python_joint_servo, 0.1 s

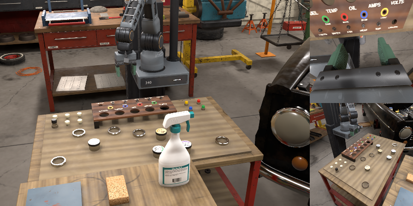R joints 32 8 118 -1 53 -37, 375 -202 238, 0 -1 -100, 9 -100 1, 68. Torso joints 528. Base. Camera 1905 -407 845, -87 20 -45, 23 97 0
arm.servo_j([0.565, 0.144, 2.063, -0.011, 0.930, -0.644])
arm.gripper.move(0.068)
torso.move(0.528)
base.move(0.000, 0.000, 0.000)

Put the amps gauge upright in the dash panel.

arm.servo_j([0.424, 0.239, 2.002, -0.003, 0.892, -0.534])
